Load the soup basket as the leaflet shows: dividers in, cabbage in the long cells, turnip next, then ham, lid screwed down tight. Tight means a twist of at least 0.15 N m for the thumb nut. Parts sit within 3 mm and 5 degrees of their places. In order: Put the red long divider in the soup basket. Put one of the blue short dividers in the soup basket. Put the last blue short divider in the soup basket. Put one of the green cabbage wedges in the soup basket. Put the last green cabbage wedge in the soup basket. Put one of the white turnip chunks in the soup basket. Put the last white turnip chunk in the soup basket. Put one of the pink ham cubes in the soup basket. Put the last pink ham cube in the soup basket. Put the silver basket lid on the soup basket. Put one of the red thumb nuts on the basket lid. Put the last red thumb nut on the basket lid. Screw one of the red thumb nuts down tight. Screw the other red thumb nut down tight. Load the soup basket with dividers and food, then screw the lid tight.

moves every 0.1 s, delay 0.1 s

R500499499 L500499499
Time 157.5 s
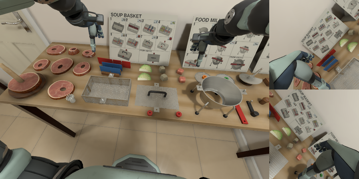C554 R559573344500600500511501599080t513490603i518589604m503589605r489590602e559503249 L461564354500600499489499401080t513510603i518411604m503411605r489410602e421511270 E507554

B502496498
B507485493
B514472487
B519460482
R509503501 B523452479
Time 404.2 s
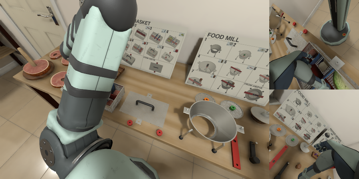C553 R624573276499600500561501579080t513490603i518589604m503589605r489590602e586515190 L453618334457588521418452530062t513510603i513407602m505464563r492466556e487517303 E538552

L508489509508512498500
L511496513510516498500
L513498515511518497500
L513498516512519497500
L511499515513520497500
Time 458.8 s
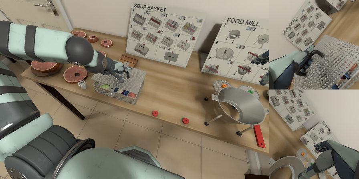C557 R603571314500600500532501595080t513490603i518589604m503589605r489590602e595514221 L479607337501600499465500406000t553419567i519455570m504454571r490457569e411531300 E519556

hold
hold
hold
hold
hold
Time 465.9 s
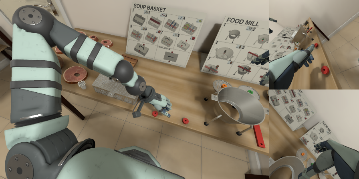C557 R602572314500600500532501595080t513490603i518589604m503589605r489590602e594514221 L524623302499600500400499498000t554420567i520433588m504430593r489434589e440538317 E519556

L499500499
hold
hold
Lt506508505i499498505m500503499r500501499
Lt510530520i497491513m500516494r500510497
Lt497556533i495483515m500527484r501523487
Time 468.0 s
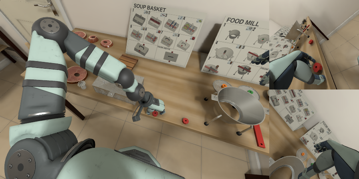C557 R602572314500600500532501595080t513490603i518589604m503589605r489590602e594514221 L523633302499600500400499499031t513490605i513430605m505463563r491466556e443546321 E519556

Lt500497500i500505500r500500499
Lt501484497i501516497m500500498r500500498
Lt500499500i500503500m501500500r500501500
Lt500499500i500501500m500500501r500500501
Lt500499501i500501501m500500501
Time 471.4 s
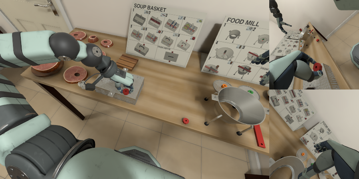C557 R603571314500600500532501595080t513490603i518589604m503589605r489590602e594514221 L487603316500600500400500506012t513478605i513444605m506463552r491464547e397546297 E519556

L465507512
L477510507
L488507504
hold
hold
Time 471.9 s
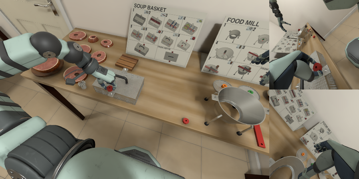C557 R603571315500600499532501595080t513490603i518589604m503589605r489590602e594514221 L470607321500600499400500510012t513478605i513444605m506463552r491464547e389556290 E519556

hold
hold
L501503497
L502506496
L501508497
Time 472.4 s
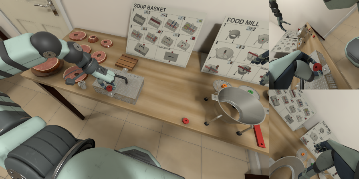C557 R603571315500600499532501595080t513490603i518589604m503589605r489590602e594514222 L470607321499600500400499510012t513478605i513444605m505463552r491464547e389555291 E519556

L501508498
L501506498
hold
hold
hold
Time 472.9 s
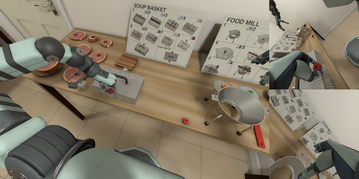C557 R603571315500600499532501595080t513490603i518589604m503589605r489590602e594514222 L471611320499600500400499510012t513478605i513444605m505463552r491464547e389556291 E519556

hold
L499499499
L498500499
L498500499
L499500499
L500501499
L500503499
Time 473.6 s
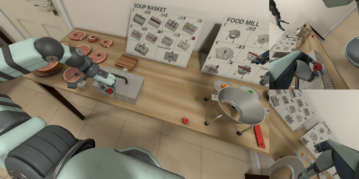C557 R603571315500600500532501595080t513490603i518589604m503589605r489590602e594514222 L470611320499600500400499510012t513478605i513444605m506463552r491464547e388557291 E519556

L500505499
L500505499
L499506499
L499504498
L499502498
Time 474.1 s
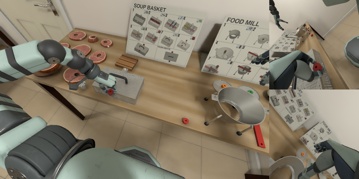C557 R602572314500600499532501595080t513490603i518589604m503589605r489590602e594514221 L470614321500600500400500510011t513477604i513444605m506463552r491464547e388558291 E519556

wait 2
Lt501490497i501511497
Lt500495499i500505499
Lt501500500i501500500
Lt501501500i501499500
L500499499
Lt500501500i500499500
Lt500502500i500499500
Lt500506500i500495500m500500502r500501501
Lt500508500i500492500m500501505r500501504
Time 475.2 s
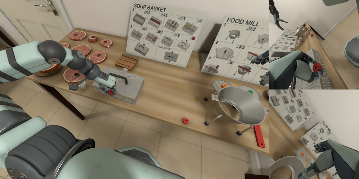C557 R603571314500600500532501595080t513490603i518589604m503589605r489590602e594514221 L470614320499600500400499510015t513480604i513441606m506463552r491464547e388558291 E519556

Lt500507500m500501507r500501504
Li499497500m500501506r500501505
Lm500500505r500501504
Lr500501504
hold
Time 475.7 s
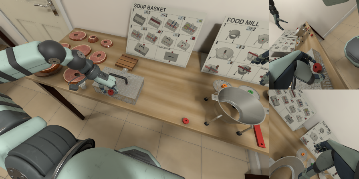C557 R603571315500600499532501595080t513490603i518589604m503589605r489590602e594514222 L470614321499600500400499510026t513488604i513434606m505464561r491466553e388558291 E519556

L500499499
L500491499
L501481499
L513480495500502500500e507489507
L530486489500505500500e517480516
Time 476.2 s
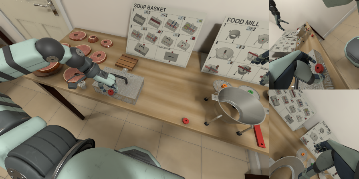C557 R603571314500600499532501595080t513490603i518589604m503589605r489590602e594514221 L470611320499600500400500510026t513488604i512434606m505464562r491466555e388557291 E519556

L544494485500506500500
L550498484500507500500
L551500483500507499500
L551500483500507499500
L551500483500507499500
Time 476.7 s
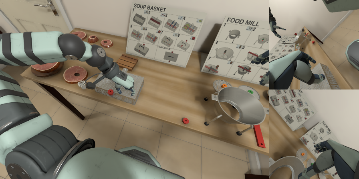C557 R602572315500600499532501595080t513490603i518589604m503589605r489590602e594514221 L492607314499600500402499521026t513488604i512434606m505464562r491466555e403543302 E519556

L552500484500507499500
L553500484500507499500
L553500483500507499500e555494518
L551500483500507499500e553497514
L548499484500507499500e552498508
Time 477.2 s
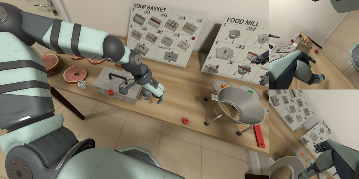C557 R602572314500600499532501595080t513490603i518589604m503589605r489590602e594514221 L520608305499600499406499534026t513488604i512434606m505464562r491466555e432535313 E519556

L547498483501507499500e551499503
L548497481501507499500e552501500
L548500481500508500500
L546505483500508500500
L536516487500505499500
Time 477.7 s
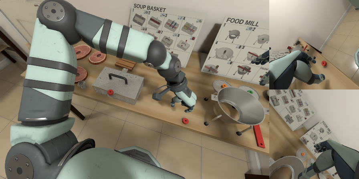C557 R602572314500600500532501595080t513490603i518589604m503589605r489590602e594514221 L547607296499600500411499546026t513488604i512434606m505464562r491466555e460535315 E519556

L522529492500502499500
L509535496
L501532499
L498521500
L498509499
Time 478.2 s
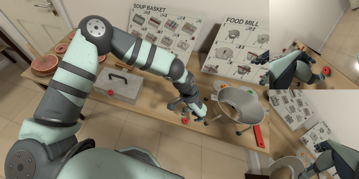C557 R602572314499600500532501595080t513490603i518589604m503589605r489590602e594514221 L558622292499600500414500551026t513488604i512434606m505464562r491466555e474543315 E519556

hold
L499499499
hold
hold
hold
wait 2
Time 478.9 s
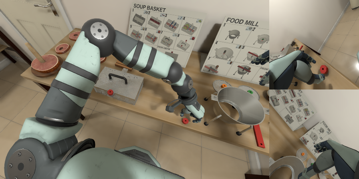C557 R602572314499600500532501595080t513490603i518589604m503589605r489590602e594514221 L558624292499600500414500551026t513488604i512434606m505464562r491466555e475544315 E519556

L498499500
hold
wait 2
L498509497500499500500
L498518496500497500500
L499520497e504516505
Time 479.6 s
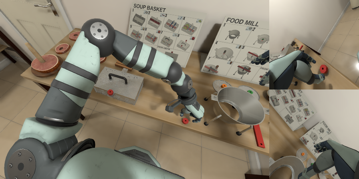C557 R602572314499600500532501595080t513490603i518589604m503589605r489590602e594514221 L558625292499600500413500550026t513488604i512434606m505464562r491466555e475545316 E519556

L499517499
L499510500
hold
hold
hold
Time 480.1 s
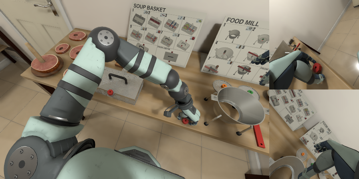C557 R602572314499600500532501595080t513490603i518589604m503589605r489590602e594514221 L558633292499600500412500548026t513488604i512434606m505464562r491466555e477550317 E519556

L499500500t500496500i500504500
L500500501t500495500i500506500
Lt500495500i500506500
Lt500495500i500507500
Lt500496500i500507500
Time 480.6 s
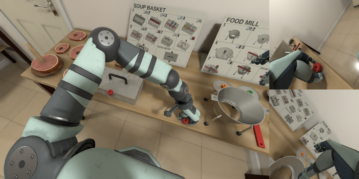C557 R602572314499600500532501595080t513490603i518589604m503589605r489590602e594514221 L558633292499600500412500548019t513483605i512440606m506464562r491466555e477550317 E519556

Lt500496500i501507500
Lt500496500i501507500
Lt500498500i500504499
Lt501493498i501508497m500500499r500500499
Lt501488497i502511496m500500497r500500497
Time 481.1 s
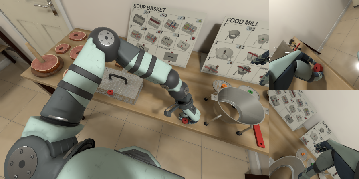C557 R602572314499600500532501595080t513490603i518589604m503589605r489590602e594514221 L558633292499600500412500548013t513481605i513446606m506464562r491466555e477550317 E519556

Lt501487497
Li502511497m500500497r500500498
L499497499m500500497r500500498
L498485499r500500498
L498470500i501512496m500500497r500500498
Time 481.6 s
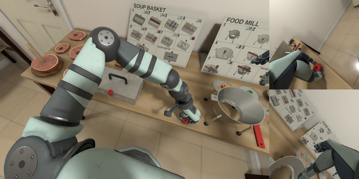C557 R602572314499600500532501595080t513490603i518589604m503589605r489590602e594514221 L558632292499600500412500548012t513480604i514446606m506463557r491466551e477550317 E519556

L499459500
L499454499m500500498r500499498
L497452501
L493453504m500499498r500499498
L483461514500498500500e475484498
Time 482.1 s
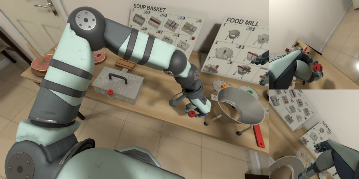C557 R602572314499600500532501595080t513490603i518589604m503589605r489590602e594514221 L558609293500600500412500548012t513480605i513447605m506463554r491465549e471537313 E519556

L472473524500495500500e466491503
L464486532500494500500r500499499e462496505
L462495536500494500500e462500505
L461499537500494500500e462503505
L460500536500494500500
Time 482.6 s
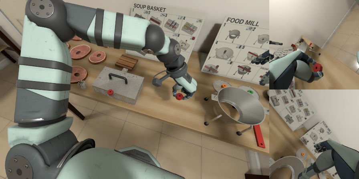C557 R602572314500600500532501595080t513490603i518589604m503589605r489590602e594514221 L542599308500600500408500540013t513480605i513447605m506462553r491464547e454532314 E519556

L459500536500494500500
L459499536500494500500
L458499537500493501500
L458499537500493501500
L459500536501494500500
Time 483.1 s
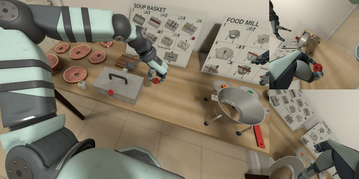C557 R602572314499600500532501595080t513490603i518589604m503589605r489590602e594514221 L520599328500600499404500528013t513480605i513447605m506462553r491464547e434534313 E519556

L459500536501494500500e477508497
L459500536500494501500
L460499536500494500500
L461498536500493500500
L463499534500493500500
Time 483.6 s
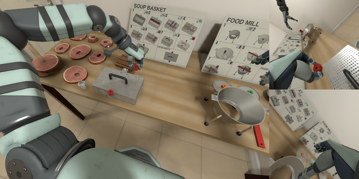C557 R602572314500600500532501595080t513490603i518589604m503589605r489590602e594514221 L498599348500600500402500517013t513480605i513447605m506462553r491464547e422537311 E519556

L468504528500494501500
L475510520501496501500
L484516512
L492520506
L496514502500500500500
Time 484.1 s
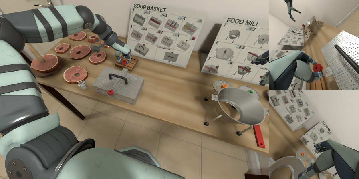C557 R602572314500600500532501595080t513490603i518589604m503589605r489590602e594514221 L485605360500600500400500510013t513480605i513447605m506462553r491464547e418539310 E519556

hold
hold
Lt502488497i501511497
hold
hold
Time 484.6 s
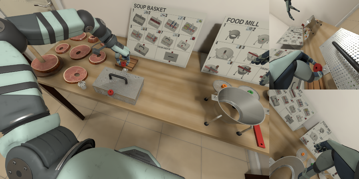C557 R602572314500600500532501595080t513490603i518589604m503589605r489590602e594514221 L484607360500600500400500510013t513480604i513446605m506462553r491464547e418541311 E519556

hold
hold
L501499498
hold
hold
L500500499
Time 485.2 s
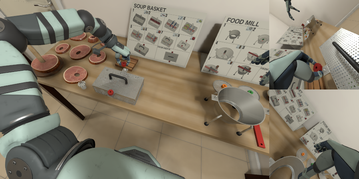C557 R602572314500600499532501595080t513490603i518589604m503589605r489590602e594514221 L485607360500600500400500510012t514479604i513446606m506462553r491464547e418541311 E519556

hold
hold
L501503499
L502507499
L502509499
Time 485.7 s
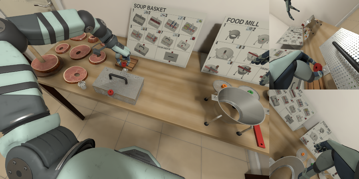C557 R602572314500600500532501595080t513490603i518589604m503589605r489590602e594514221 L485608360500600500400500510012t514479604i513446606m506462553r491464547e418541311 E519556

L501508499
L500505499
Lt500488497i502512496
L499499498
hold
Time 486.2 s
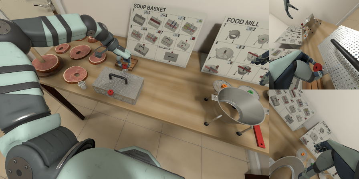C557 R602572314500600499532501595080t513490603i518589604m503589605r489590602e594514221 L486611360500600500401500510012t514479604i513446606m506462553r491464547e418543312 E519556

hold
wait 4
L500500499
L500502499
L500504499
L499505499
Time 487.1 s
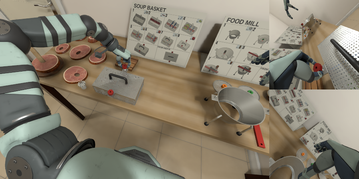C557 R602572314500600500532501595080t513490603i518589604m503589605r489590602e594514221 L485612360500600500400500510012t514479604i513446605m506462553r491464547e418543312 E519556

L499505499
L500505498
L500504498
hold
hold
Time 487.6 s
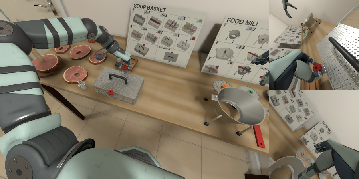C557 R602572314500600499532501595080t513490603i518589604m503589605r489590602e594514221 L485614360500600500400500510012t513479604i513446605m506462553r491464547e418544313 E519556

hold
hold
R484504500500498500500t500502501i500498501m500498500r500498500e501501505 Lt500492498i501508498
R467509503500496500500t500504501i500495501m500495500r500495500e504504510 Lt500498500i500502500
R454513505500495500500t500504501m500495500r500495500e507507517 L499499499t500501500i500499500
R448514507500494500500t500504500i500495500m500495500r500495500e505507523
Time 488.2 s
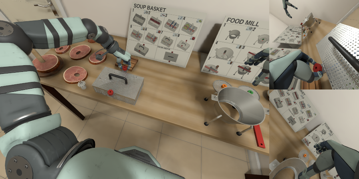C557 R596574315500600499529501596080t513492604i518586605m503587605r490587602e595515222 L485614360500600500400500510013t512480604i512445606m506462553r491464547e418544313 E519556

R447515508500493500500t500503500i500499500m500499500r500496500e497502526 Lt500501500i500500499
R448515508500493500500t500512502i500494501m500497500r500497500 L500499499i500499500
R448515507500493500500t500502500i500498500m500499500r500499500 Lt500504500i500497500
R448515506500494500500t500505500i500498500m500498500r500499500 L499498499t500507500i500491500m500501503r500501503
R448514508500494501500t500515500i500493501m500495500 L497498499500500501500t500509500i500489500m500501506r500501504
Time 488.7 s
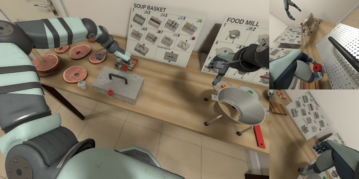C557 R568582319500600499518501598067t513501605i518579606m503582605r490582602e591514234 L485614360500600500400500510017t512482604i512443606m506462553r491464547e418544313 E519556

R447513509500493501500t500497500i500501500m500499500 L495499499500500503500t500510500i500489500m500501506r500501504
R447513510501493500500t500493499 L493499499501500504500t500511500i500490500m500500505r500501505
R448514509501493500500e471501531 L492499499501500504500t500511500i500489500m500500504r500501504
R448514507500493501500e471504530 L492498499501500504500t500512500i500489500r500500503
R448515507500494501500e468505528 L492498499500500504500t500511499i500489499
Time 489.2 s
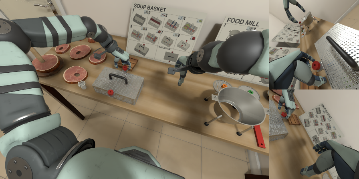C557 R540590325500600499505501600068t513499605i518580606m503581605r490581602e576512250 L482614360495600500401495510040t512497605i512425606m506464561r491466554e419542312 E519556

R448515507500494500500e465506527 L494498499500500504500t501510498i501490498r500500501
R448515508500493500500 L496498499
R449515509501493500500 L498499499
R452515508501493501500 L499500498500500501500t500501500
R462516505500495501500 L500499498
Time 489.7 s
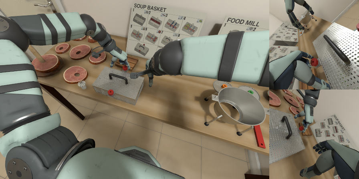C557 R511598329500600499493501600070t513498604i518580606m503581605r490581602e557515263 L479614360490600501401490510060t513510603i513412604m506464562r491466555e420540311 E519556

R473517503500496500500
R483520501
R489523500
R495524500
R498522499
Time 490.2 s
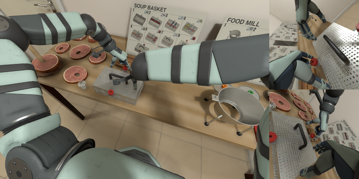C557 R497608332500600499487501599070t513498604i518580606m503581605r490581602e546522271 L479614360489599501401489510060t513511603i513412604m506464562r491466555e420540311 E519556

R500514498
R501504498
hold
hold
hold
